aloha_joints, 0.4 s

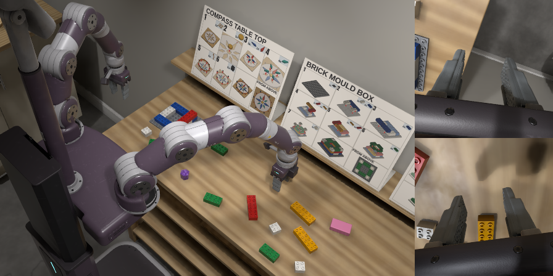R joints 25 58 16 61 0 44 62, 531 -405 74, 1 -1 -100, 100 5 1, 48. L joints 22 20 35 98 1 27 -11, 394 321 131, 0 -1 -100, -19 98 -1, 48. Torso joints 805. Base. Camera -405 -883 1448, 49 44 -75, 69 -73 2
[0.382, 0.348, 0.608, 1.712, 0.012, 0.477, -0.198, 0.52, 0.431, 1.004, 0.285, 1.061, -0.002, 0.774, 1.089, 0.52, 0.805, 0.000, 0.000, 0.000]

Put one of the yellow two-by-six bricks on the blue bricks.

[0.382, 0.349, 0.608, 1.711, 0.010, 0.477, -0.196, 0.52, 0.584, 1.141, 0.202, 0.899, -0.012, 0.877, 1.166, 0.52, 0.805, 0.000, 0.000, 0.000]
